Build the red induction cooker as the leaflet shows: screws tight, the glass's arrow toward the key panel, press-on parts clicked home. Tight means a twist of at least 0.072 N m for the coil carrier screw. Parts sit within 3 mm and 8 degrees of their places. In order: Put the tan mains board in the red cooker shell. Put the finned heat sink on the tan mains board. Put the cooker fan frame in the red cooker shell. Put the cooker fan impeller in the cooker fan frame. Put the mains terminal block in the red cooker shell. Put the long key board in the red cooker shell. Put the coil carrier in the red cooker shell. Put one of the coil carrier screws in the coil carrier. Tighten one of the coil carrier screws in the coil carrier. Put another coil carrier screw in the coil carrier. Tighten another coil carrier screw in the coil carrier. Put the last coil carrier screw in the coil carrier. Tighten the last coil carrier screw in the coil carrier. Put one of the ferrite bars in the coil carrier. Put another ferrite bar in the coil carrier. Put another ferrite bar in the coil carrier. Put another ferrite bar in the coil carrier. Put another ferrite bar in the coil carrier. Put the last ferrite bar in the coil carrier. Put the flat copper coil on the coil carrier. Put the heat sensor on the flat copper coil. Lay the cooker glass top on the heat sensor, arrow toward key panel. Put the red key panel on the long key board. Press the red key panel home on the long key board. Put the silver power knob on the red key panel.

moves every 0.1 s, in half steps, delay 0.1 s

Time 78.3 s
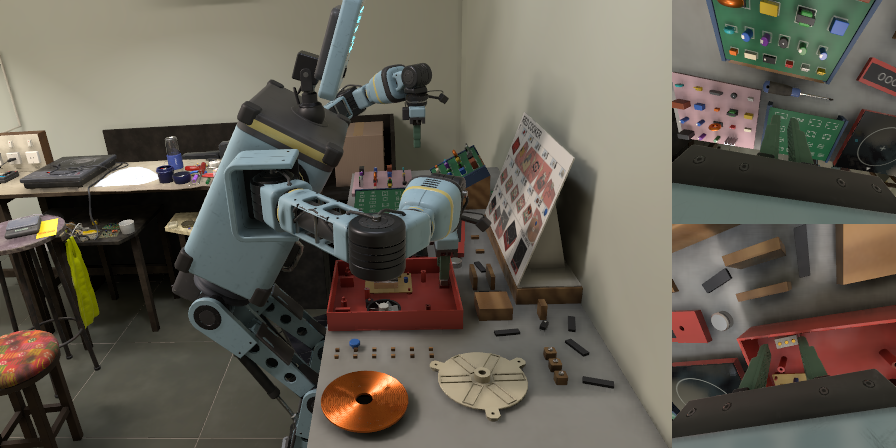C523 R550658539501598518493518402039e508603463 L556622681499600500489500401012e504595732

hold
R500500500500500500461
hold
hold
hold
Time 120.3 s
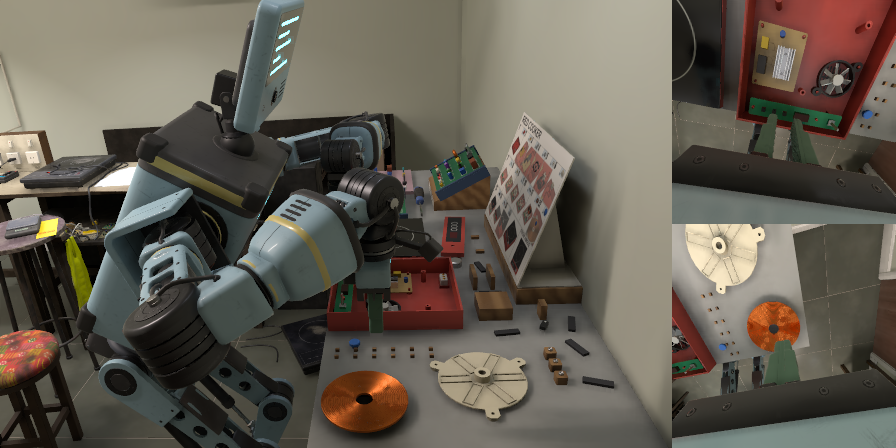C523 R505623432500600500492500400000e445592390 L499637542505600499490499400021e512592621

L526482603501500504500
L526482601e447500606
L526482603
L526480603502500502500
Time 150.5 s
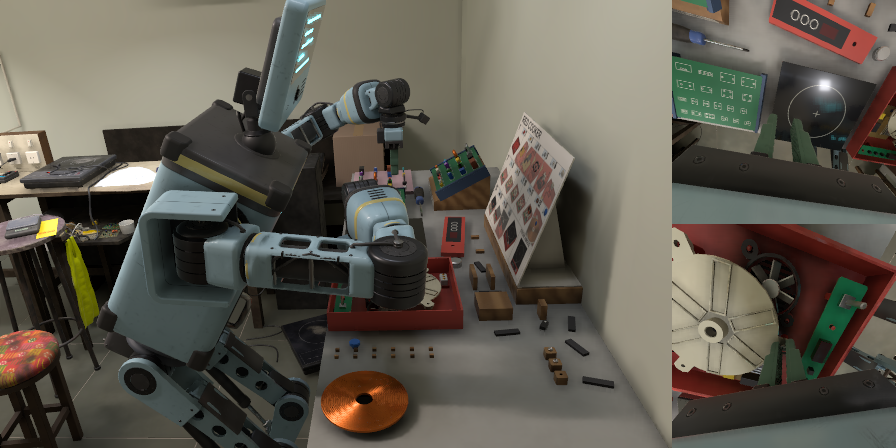C523 R505659527501600500410501457008e515609451 L532623620500600500490500401021e480596670

hold
hold
R500502500500492500500
R500502500500454500500
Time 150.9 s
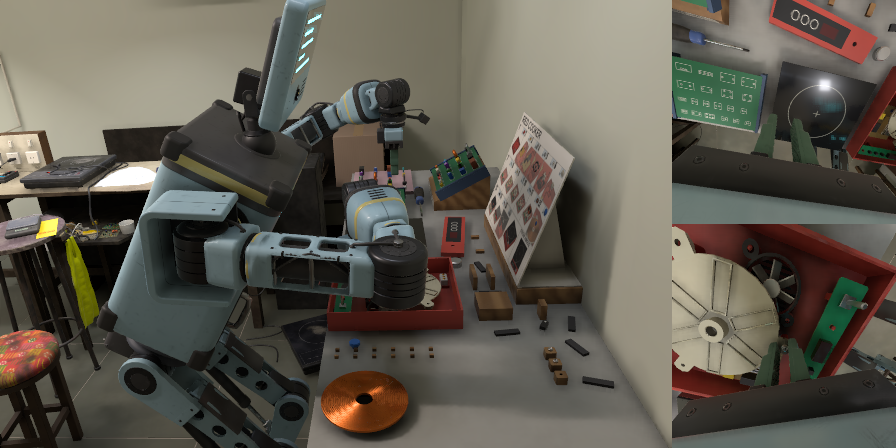C523 R505659527501600500411501454014e515609451 L532623620500600500490500401021e480596671

R500502500500412500500e500494500
R500502500500392500500
R500502500500388500500
R502502500500388500500
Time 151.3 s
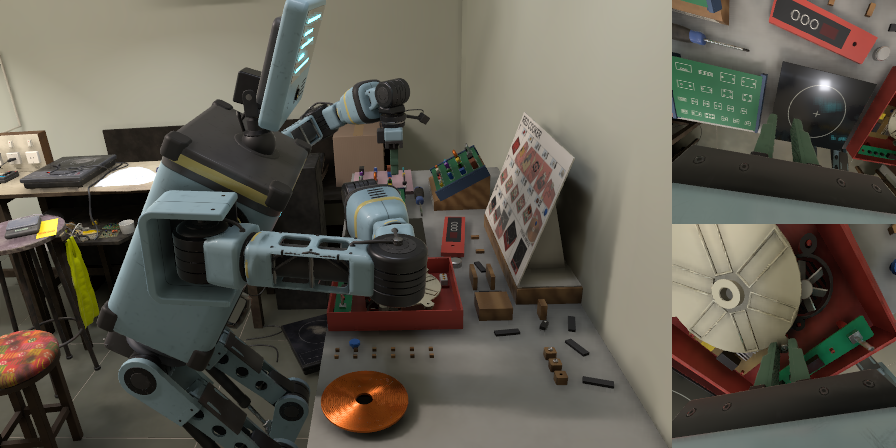C523 R505659528501600501463501407014e515608451 L532623620500600500490500401021e480596670

R502502498500388498500e500490498
R502500498500388498500
R502500500500388500500
R500500502498388500500
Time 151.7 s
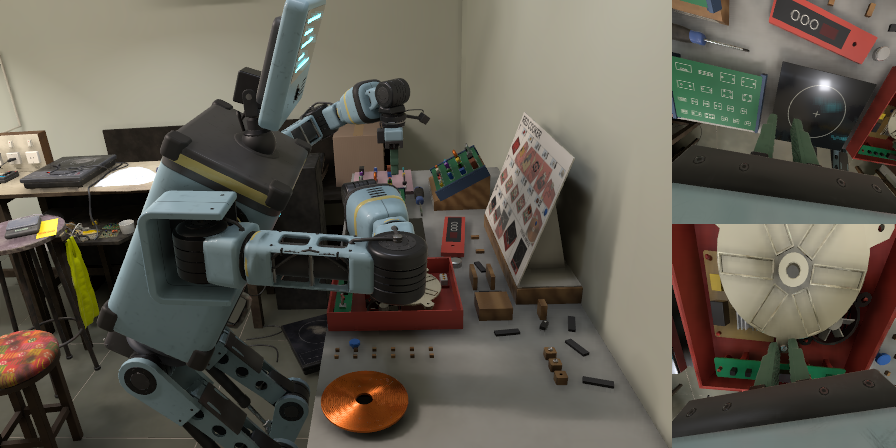C523 R505659527501600501544501410014e515607450 L532623620500600500490500401021e480596671

R500500500500388498500
R500500500500386498500e500490502
R500500500500388500500
R500500500498388500500
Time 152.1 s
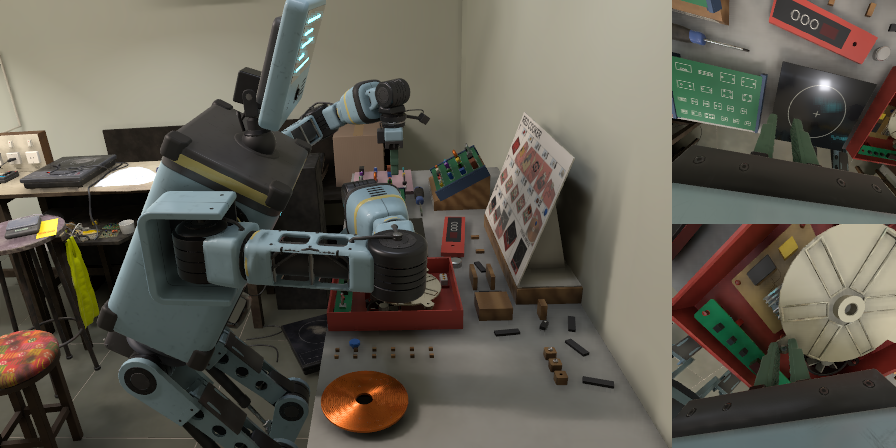C523 R505659527501600501596500472014e515606451 L532623620500600500490500401021e480596671

R500500500500388500500
R500500500500388500500
R500500500500388498500e500490502
R500500500500390498500
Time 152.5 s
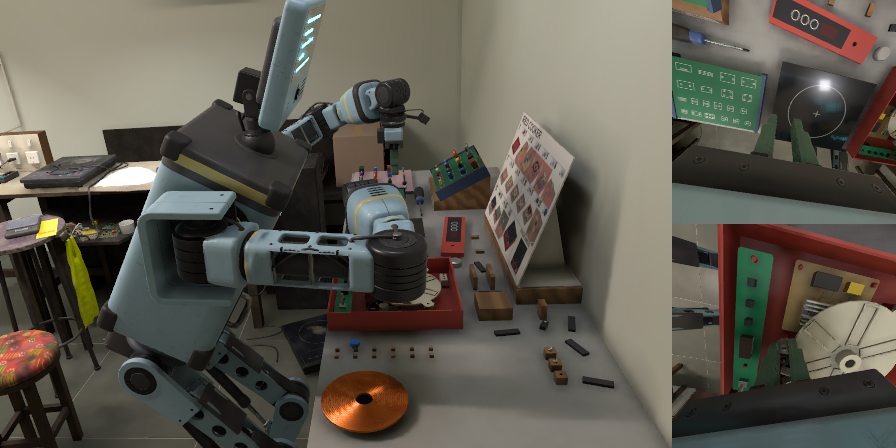C523 R505659527501600501585499552014e515605451 L532623620500600500490500401021e480596671

R500500500500388500500
R500500500500388500500
R500500500500388498500
R500500500500388498500e500492502
